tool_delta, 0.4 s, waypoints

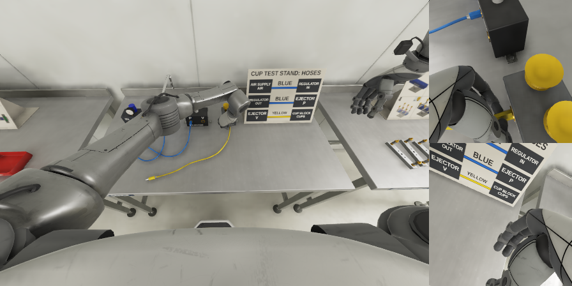R 508 341 364, -12 86 -50, 19 51 84, 43, tips 14 21 134, 25 80 135, 7 80 135, -11 81 131. L 90 626 569, 41 84 36, 87 -47 11, 0, tips 18 -40 120, 19 -63 121, 7 -48 68, -11 -47 60. Base. Camera 1507, 0 82 57, 100 0 0

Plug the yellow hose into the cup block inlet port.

R500501500t500500500i500499500m500499500r500499500 L503499501500500500500t504469483i507528480m500500500r500500500 B500500500
